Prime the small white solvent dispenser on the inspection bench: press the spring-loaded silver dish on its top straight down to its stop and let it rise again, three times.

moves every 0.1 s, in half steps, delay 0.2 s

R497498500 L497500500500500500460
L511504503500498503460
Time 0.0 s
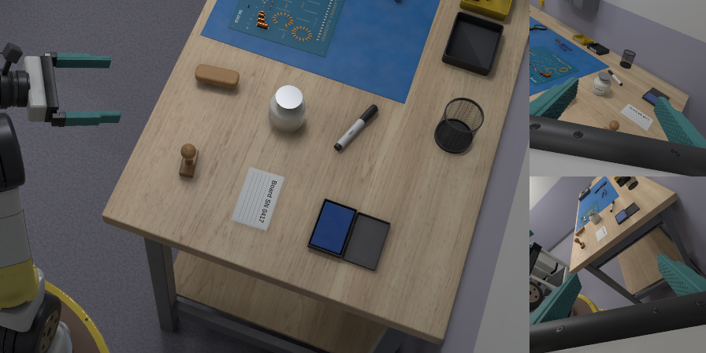C564 R503851272524540589582540460110e423776248 L455842460594528519521494402110e422768388

L535512510499496504460
L561520516497492508500
L582528523497488514460
L593532523496486516460
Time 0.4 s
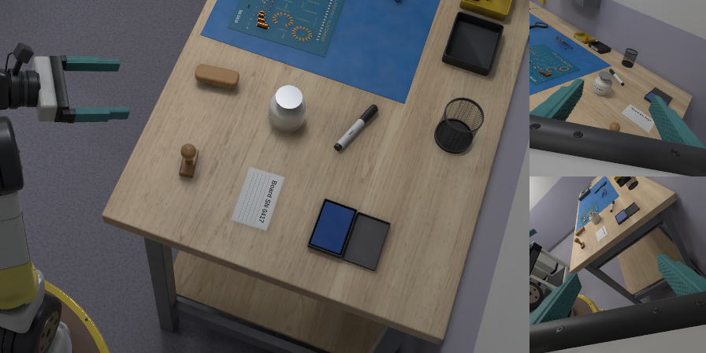C564 R503851272524540589582540460110e423776248 L463845462593531521524494403074e422767385

L596536523496486516460
L593538523496486516460
L592542525497486517460
L592544525497486517476
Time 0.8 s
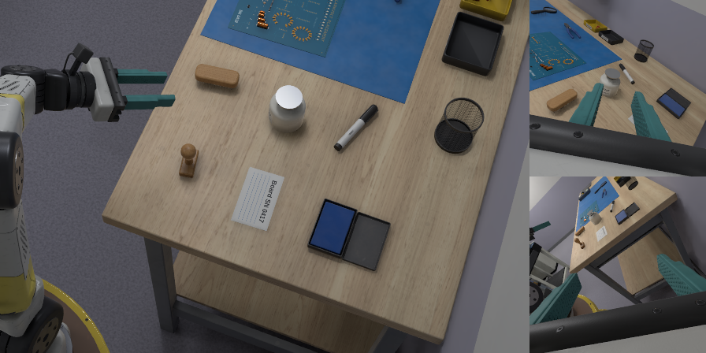C564 R503851272524540589582540460110e423776248 L484853467586542528534494406024e424766382

L592544525496486516500
L590548523496486516500
L587550523497486514500
L582550520497488514500
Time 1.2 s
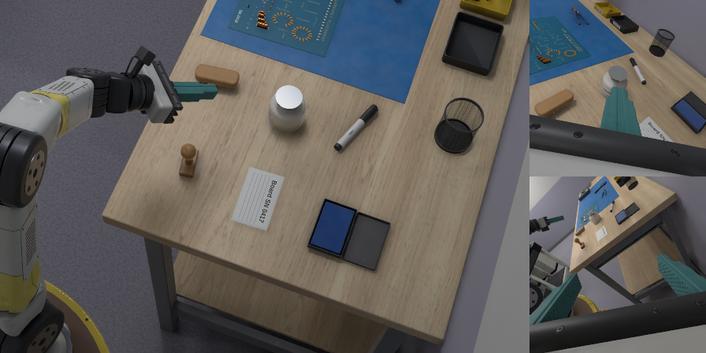C564 R503851272524540589582540460110e423776248 L507865473576554535544497410000e431768387

L572550519497488514500
L558542516498490513500
L542532512500492508500
L525518506499494504500
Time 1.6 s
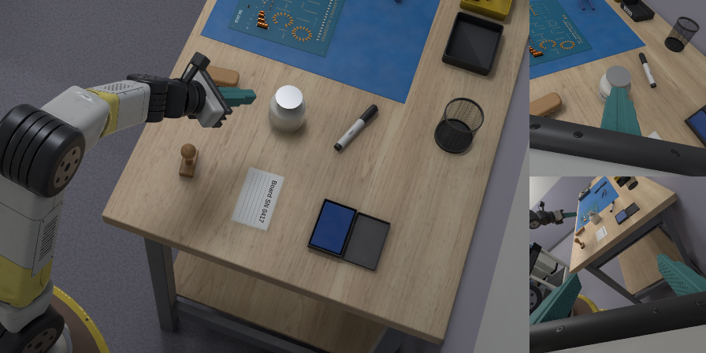C564 R504851272524540588582540460110e422776248 L522875476568562540551500414000e441773393

hold
hold
hold
hold
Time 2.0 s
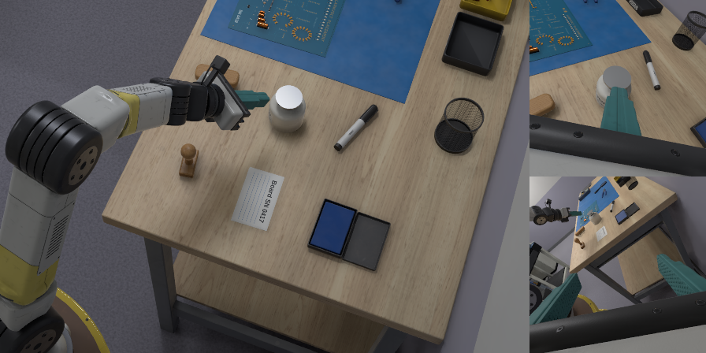C564 R503851272524540589582540460110e422776248 L525877477566563541553500415000e444774395

hold
L494496500
hold
hold
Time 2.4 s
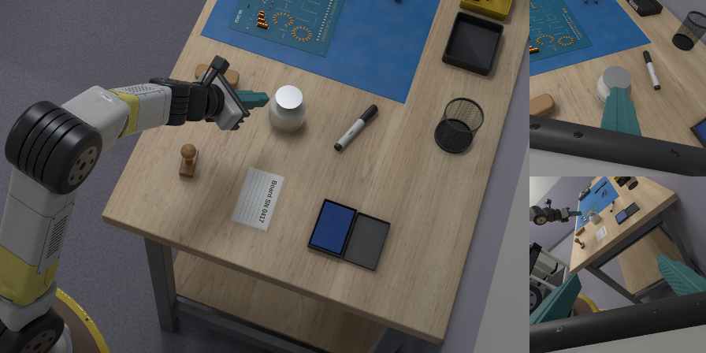C564 R503851272524540589582540460110e422776248 L524876477566563541553500415000e444774395

hold
L524504516
L549508533
L559516537
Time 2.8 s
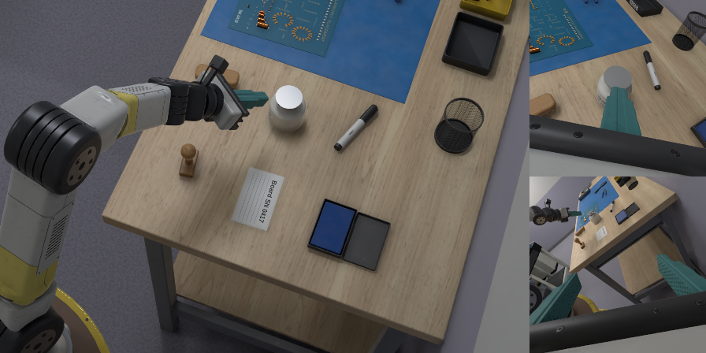C564 R503851272524540589582540460110e422776248 L526876478566563541553500415000e446775396

L553520534
L541526527e532532533
L524530519
L508528509
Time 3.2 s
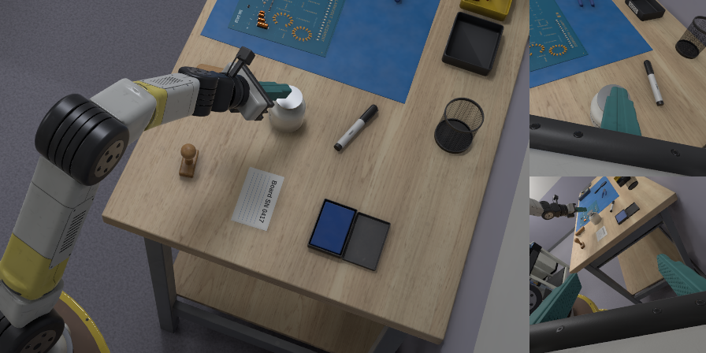C564 R504851272524540589582540460110e422776248 L538882485566564540552500415000e454782403

L501524501
L497520500
L496520499
L496514499
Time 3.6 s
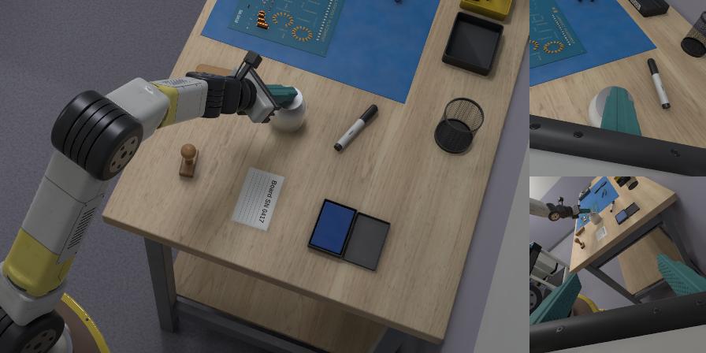C564 R503851272524540589582540460110e422776248 L540888486566563541552500415000e458785406

hold
hold
L496502499
L496490499
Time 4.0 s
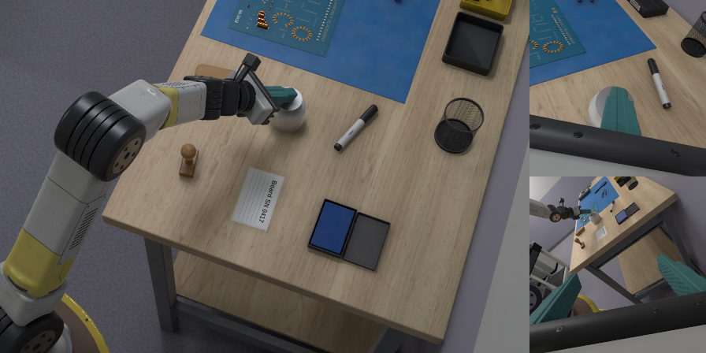C564 R503851272524540589582540460110e422776248 L540888486567562541552500415000e458785406

L497480500
L497476500
L499482499
L499492499
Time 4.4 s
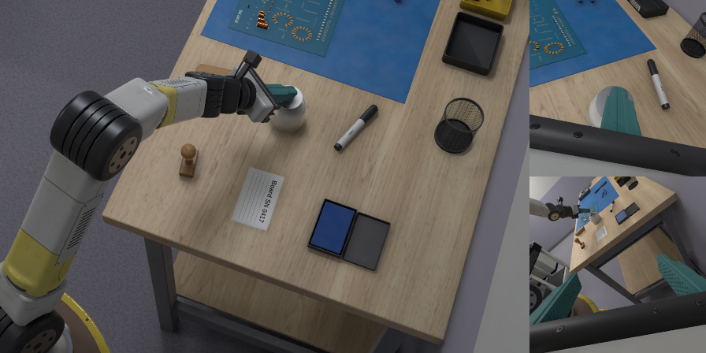C564 R503851272524540589582540460110e422776248 L540885486566563541553500415000e456784405

L499508499
L497518500
L499522499
L499520499
